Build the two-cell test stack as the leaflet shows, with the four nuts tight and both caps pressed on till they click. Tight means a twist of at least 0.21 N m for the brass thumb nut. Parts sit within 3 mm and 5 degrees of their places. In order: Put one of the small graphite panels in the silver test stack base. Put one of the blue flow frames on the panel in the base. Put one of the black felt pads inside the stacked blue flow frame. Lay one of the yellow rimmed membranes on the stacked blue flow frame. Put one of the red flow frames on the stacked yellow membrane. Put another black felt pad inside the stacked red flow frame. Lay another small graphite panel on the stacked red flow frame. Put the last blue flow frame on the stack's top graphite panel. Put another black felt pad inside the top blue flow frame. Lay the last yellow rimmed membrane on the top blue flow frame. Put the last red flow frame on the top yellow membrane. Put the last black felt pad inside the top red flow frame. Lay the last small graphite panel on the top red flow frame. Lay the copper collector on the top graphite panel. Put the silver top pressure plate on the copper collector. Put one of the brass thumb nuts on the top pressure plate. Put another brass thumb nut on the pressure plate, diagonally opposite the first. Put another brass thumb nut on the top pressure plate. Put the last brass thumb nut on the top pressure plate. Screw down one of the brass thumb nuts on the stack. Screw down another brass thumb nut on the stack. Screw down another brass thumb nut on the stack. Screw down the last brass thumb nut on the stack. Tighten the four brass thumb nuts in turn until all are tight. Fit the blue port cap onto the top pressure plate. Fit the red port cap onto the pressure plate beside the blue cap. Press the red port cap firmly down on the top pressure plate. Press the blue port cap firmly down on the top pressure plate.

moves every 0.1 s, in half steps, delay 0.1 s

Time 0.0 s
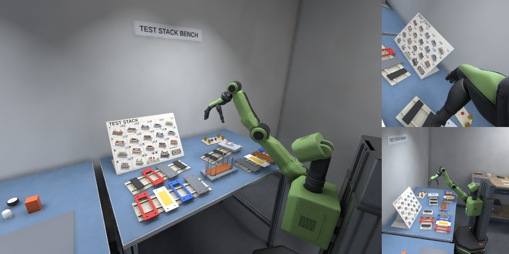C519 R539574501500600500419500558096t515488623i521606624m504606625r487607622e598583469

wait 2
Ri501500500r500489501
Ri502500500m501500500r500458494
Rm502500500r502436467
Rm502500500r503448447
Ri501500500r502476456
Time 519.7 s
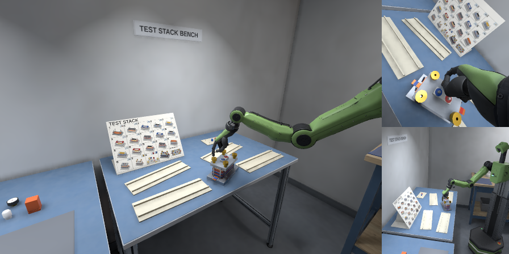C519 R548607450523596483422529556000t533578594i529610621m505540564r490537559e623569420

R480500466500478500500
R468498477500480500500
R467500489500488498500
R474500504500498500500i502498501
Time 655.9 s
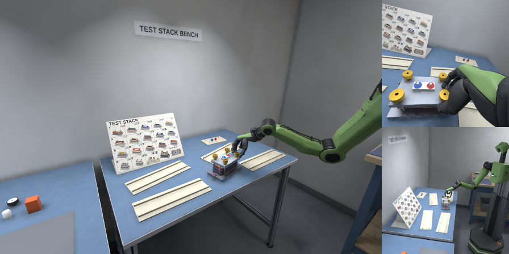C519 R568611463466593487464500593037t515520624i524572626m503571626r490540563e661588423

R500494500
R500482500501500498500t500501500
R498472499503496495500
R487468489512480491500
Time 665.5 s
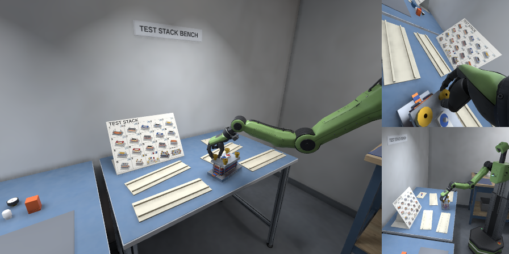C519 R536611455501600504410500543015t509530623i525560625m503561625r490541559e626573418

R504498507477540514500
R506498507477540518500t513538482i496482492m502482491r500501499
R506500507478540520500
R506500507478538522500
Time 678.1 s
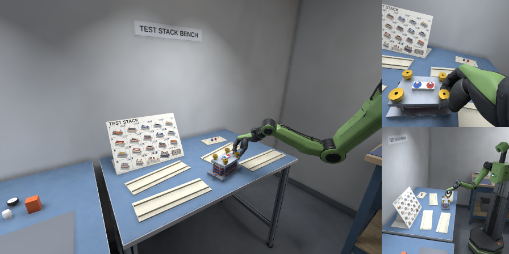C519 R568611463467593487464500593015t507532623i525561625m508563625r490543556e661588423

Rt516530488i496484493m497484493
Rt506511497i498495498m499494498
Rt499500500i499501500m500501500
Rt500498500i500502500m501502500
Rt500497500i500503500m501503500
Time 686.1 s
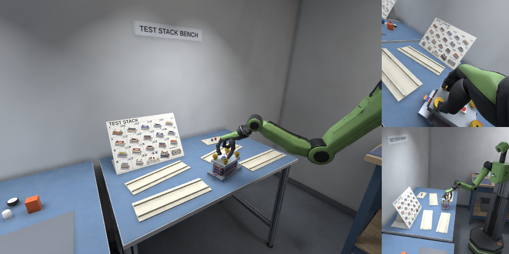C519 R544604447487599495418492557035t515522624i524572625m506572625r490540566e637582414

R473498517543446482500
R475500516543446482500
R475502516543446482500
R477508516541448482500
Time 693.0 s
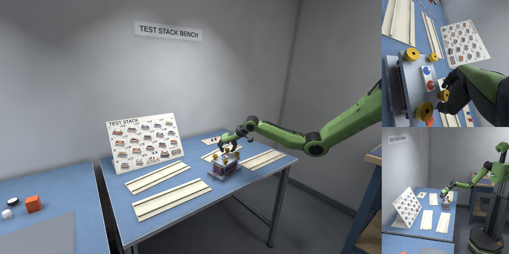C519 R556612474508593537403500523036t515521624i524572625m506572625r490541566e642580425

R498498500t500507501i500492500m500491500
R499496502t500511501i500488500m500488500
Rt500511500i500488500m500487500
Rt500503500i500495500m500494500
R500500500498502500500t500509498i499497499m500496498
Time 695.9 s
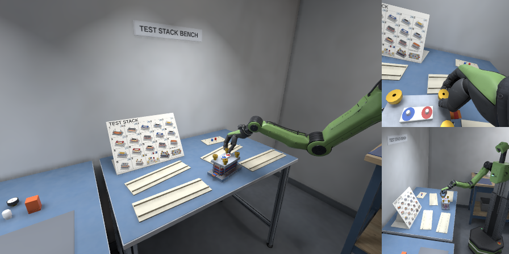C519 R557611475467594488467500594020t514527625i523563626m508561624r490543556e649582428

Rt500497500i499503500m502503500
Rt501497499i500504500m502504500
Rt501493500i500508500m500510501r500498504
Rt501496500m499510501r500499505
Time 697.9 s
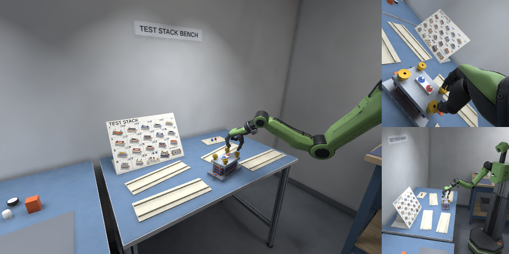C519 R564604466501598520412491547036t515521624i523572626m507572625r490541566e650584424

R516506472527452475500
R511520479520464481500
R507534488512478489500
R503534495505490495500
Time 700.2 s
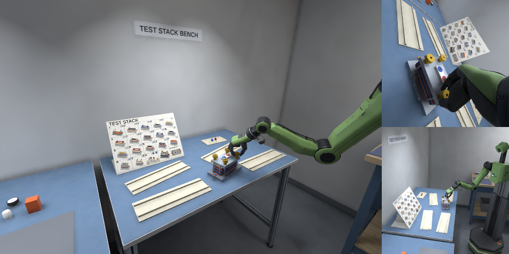C519 R567612462509597523407500537018t514530624i523561625m506564624r490541560e651586421

R502496510477542514500
R502496510479542515500t508538482i497484493r500501498
R504496509479542515500
R506498509479542517500
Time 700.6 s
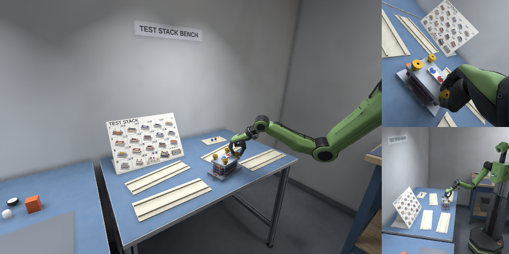C519 R567611462503600504422500563017t510530623i524559624m507564624r490541558e651585423

R507498511482542521500t513537483i497486494r500501499
R509498510483540523500
R511498510483540525500t516537482
R512500507484538526500
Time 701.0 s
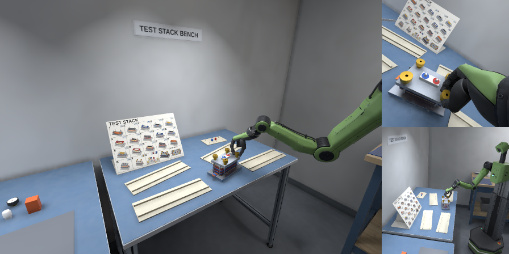C519 R567611462487599492443499582016t507531623i523559624m507565624r490542556e655586423

R512502507485534524500t518537482m498479491r500501499
R512502507489526521500
R510500508493518514500t520536483i497485493
hold
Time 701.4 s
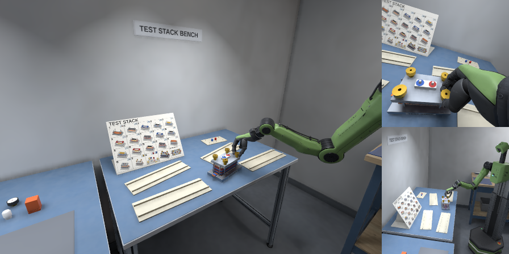C519 R567611462469594487461500592016t508532623i524560625m505566624r490543556e660588423

R506500507499504502500
Rt519536482i496483492
hold
Rt510519494i497491497m500489496
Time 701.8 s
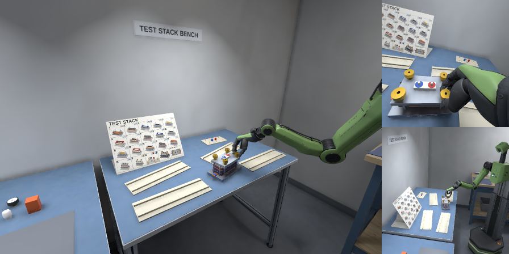C519 R567611462467594487463500593016t509532623i526560625m505565624r490543555e661588423

Rt499500500i499500500m500500501
Rt499499500i499502500m500502500
Rt500498500i499503500m500503500
Rt501498499i500503499m500504499
Rt502492500i500508500m500508500r500499502
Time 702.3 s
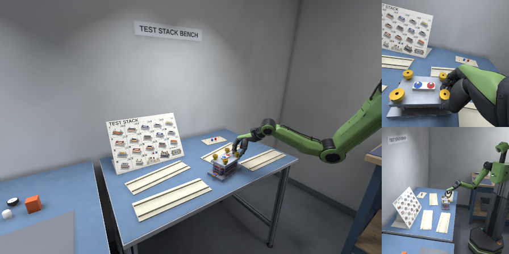C519 R568611463467593487464500593023t508528623i525564625m505568625r490543555e661588423

R500500500t505492501i500510500m500505501r500499505
Rt506494501i498507500m501501501r500499505
Rt504498501r500499505
Ri499500500m501499500r500499505
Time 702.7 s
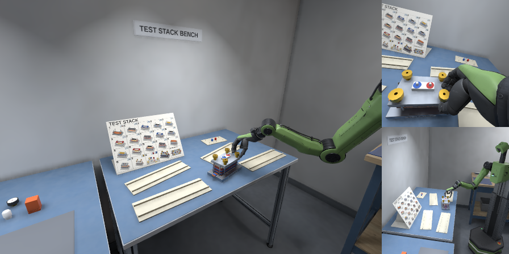C519 R568611463467593487464500593037t514521624i524572625m506572625r490542561e661588423

R500498500t501501501r500499505
R500496500t501501500r500499504
R500488500
R500476500501500498500
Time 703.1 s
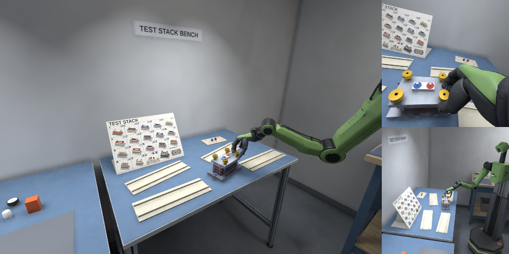C519 R568610463467593487464500593036t515522624i524572625m506572625r490541566e661588424

R494470493506488492500
R481470482515468486500
R469476474523454482500
R466488469526448481500
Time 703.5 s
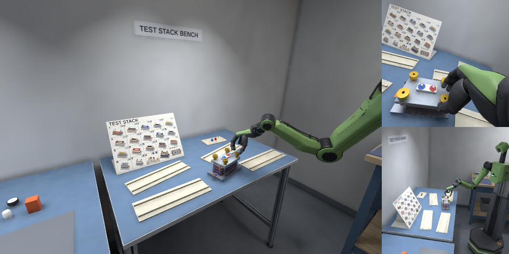C519 R565604460477597492446495584036t515522624i524572625m506572625r490540566e655587423

R465496467529444483500
R467498467529444483500
R467498467529446483500
R467500465529446483500
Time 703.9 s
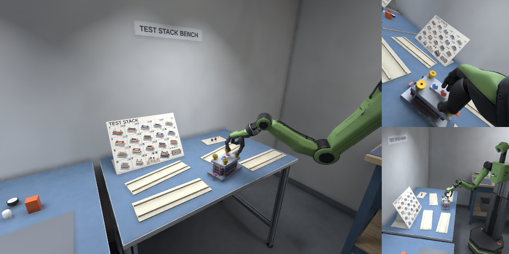C519 R558604454491599507416489553036t515522624i524572625m506572625r490540566e648586417

R467500465531446482500
R467502465531446484500
R469502464531446484500
R471504464531446484500
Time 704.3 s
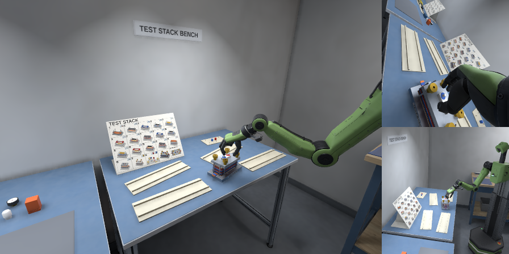C519 R551604447496596528401493513036t515522624i524572625m506572625r490540566e641585411

R474514469525454486500
R483528479519468492500
R491534488509482496500
R499530494
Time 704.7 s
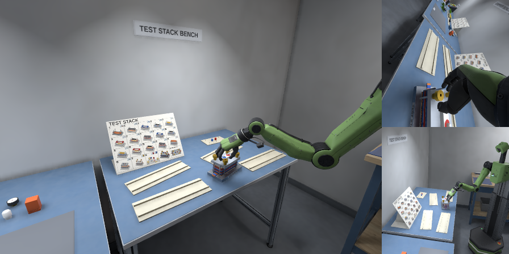C519 R547609443495591541401500487036t515522624i524572625m506572625r490540566e639585406

R500518498
hold
R500502500500500500500
R500500500
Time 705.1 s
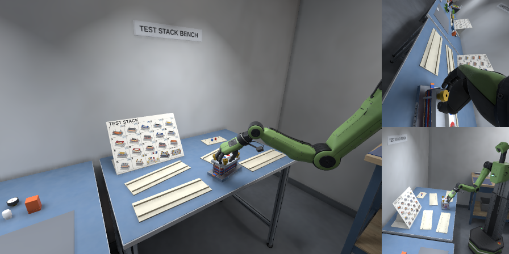C519 R547611443495591541401500487036t515522624i524572625m506572625r490540566e639585406

hold
Rt500508500i500492500m500491500
Rt500511500i500489500m500488500
R500500502500502500500t500511500i500488500m500488500
R500500502498502500500t500502500i500495500m500494500
Rt501506498i499497499m500495498
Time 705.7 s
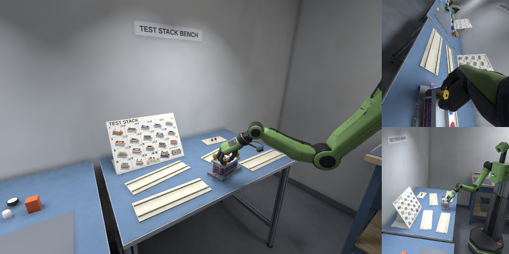C519 R547611443495591540401500487021t515528625i525563626m507564627r490540566e639585406

R500500502498502500500t502522492i498491496m499488494r500500497
R500500502496504501500t504536484i497484493m499482490
R500498502492508500500t505539481i497482492m498480489r500500497
R499498504485518499500i497482493m498479490r500500497
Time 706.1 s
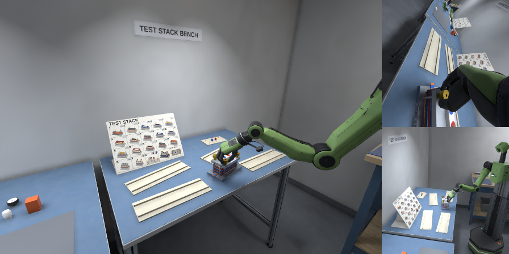C519 R547611443496592538401500490018t515530624i524561625m507563626r490541564e639585407

R497496505477528499500t504538482m499479489r500500497
R496496509472536503500r500500497
R498496509472540503500r500500497
R499498506472540504500
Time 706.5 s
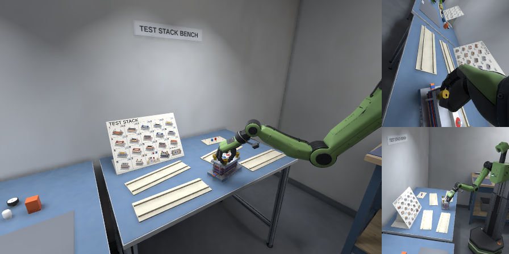C519 R547611443502598522401499512017t513529624i526560624m512563625r490541560e636583409

R499498506475540506500t508539482i495485494m493478490r500501497
R502496508475540508500
R502496510476540510500t513538481m495477489
R503496512477542514500t514538482i496484493m504481491r499501499
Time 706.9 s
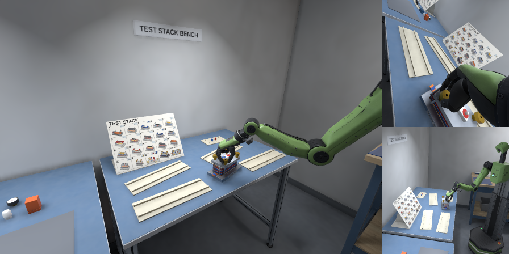C519 R547611443501600502408500540014t509531623i524560625m500561624r490541557e636583411

R505496511477540516500
R504498509477540518500
R504500507478540520500
R504500501480534519500t513538481i497479491r500501499
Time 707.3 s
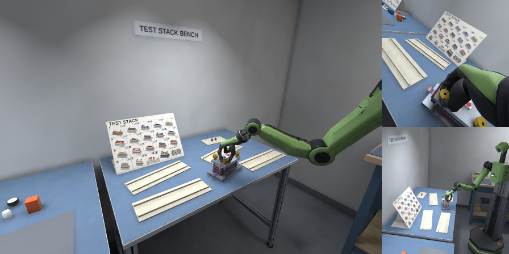C519 R548611444487598486424500565017t511530624i524562625m508562625r489542556e640584412

R502500500485526516500
R500500500490516511500
hold
Rt516537481i493480491m496480490
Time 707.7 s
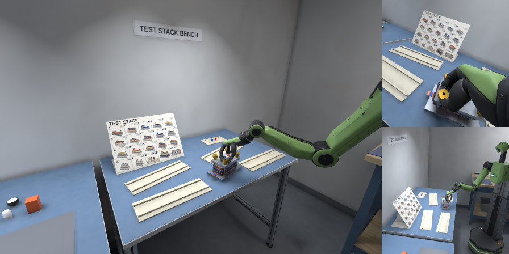C519 R548611444476595480436500577015t509531623i527561625m510562625r489543555e643586412

R497498497
Rt517537481m495479490
Rt510521493i498489496m495488495
Rt500501500i501500500m499500500
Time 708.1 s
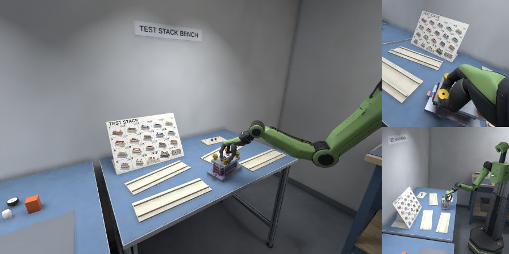C519 R548611445476595480436500577016t510531623i524562625m511562625r489543555e643586412

R499498496t500499500i501501500m500502500
R500500498t501498500i502502500m502503500
R500500498500500500500t502497500i502503500m501503500
Rt503493500i501507500m500507500r500499503
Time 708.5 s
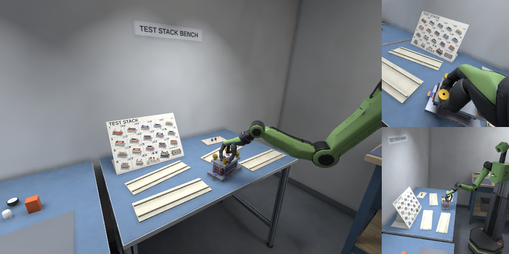C519 R548611444475595480436500577022t508528623i526564625m511565625r489543555e643586412

Rt505491501i499508500m497508500r500499505
Rt505495501i498506500m497505500r500499505
Rm497502500r500499505
Rt502501500m498500500r501499505
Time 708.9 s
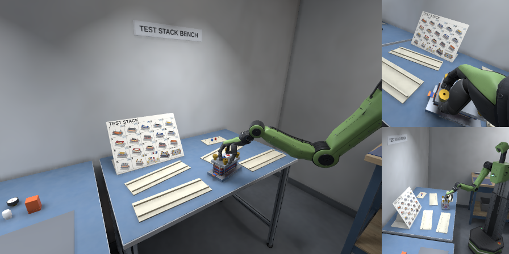C519 R548611444475595480436500577037t514520624i525572626m508573625r489542560e643586412

R500498500i499500500r501499504
R500496500r500499503
R500488500r500499502
R500480500
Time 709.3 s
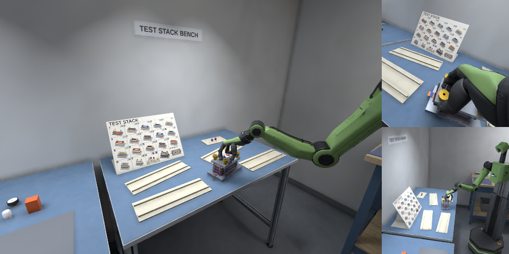C519 R548610444475595480436500577036t515521624i524572626m507573625r490541565e643586412

R493472504507490496500
R482470510520474489500
R475478516529460485500
R472490519535454482500
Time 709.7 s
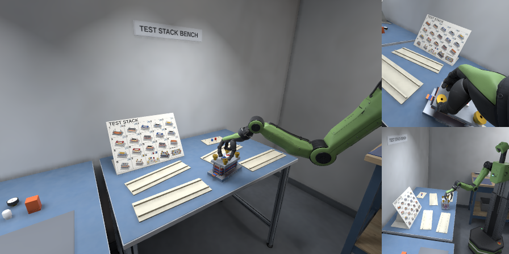C519 R546605446482598487427496568036t515521624i524572626m507573625r490540566e637582414

R472496519535452482500
R472498519535452482500
R474500519535452482500
R474502519535452482500
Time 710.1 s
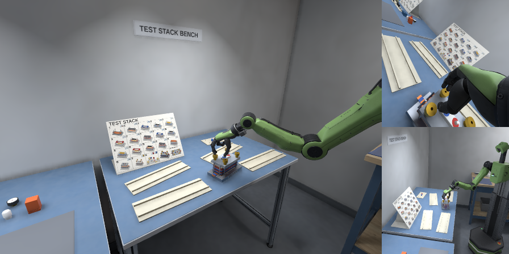C519 R540604451497600509407494536036t515521624i524572626m507573625r490540566e630577416

R479510517529460485500
R486526511520472489500
R493534506511484495500
R498528500504494499500
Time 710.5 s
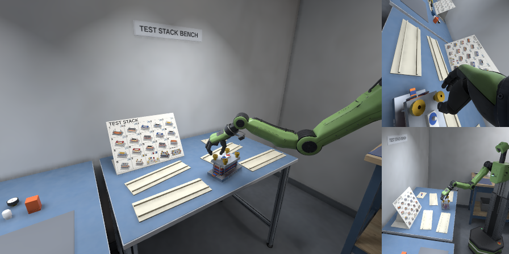C519 R536608455503596528401500510036t515521624i524572626m507573625r490540566e626574416

R501518498
R500508498
R500502500
hold
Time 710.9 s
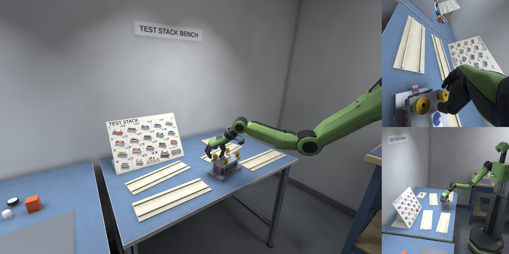C519 R536611455502596529400500509036t515521624i524572626m507573625r490540566e627574416

hold
R500500500t500508500i500491500m500491500
Rt500511500i500487500m500488500
Rt500511500i500487500m500488500
R500498500498502500500t500505501i500493500m500494500
